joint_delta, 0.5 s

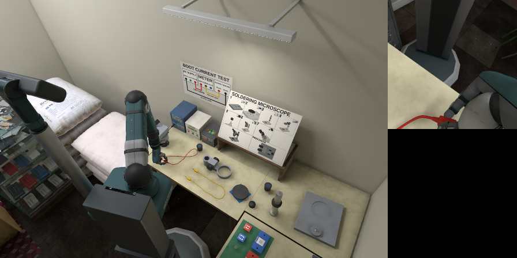R joints -21 59 109 25 -133, 425 100 864, 36 -33 -87, -84 30 -46, 1, tips 15 35 124, 16 57 126, 7 45 62. Torso joints 809. Base. Camera -416 -466 2156, 64 26 -72, 28 -96 -9

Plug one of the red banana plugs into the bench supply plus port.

R494538461515506499t501510497i501491497m500500500 B500500500
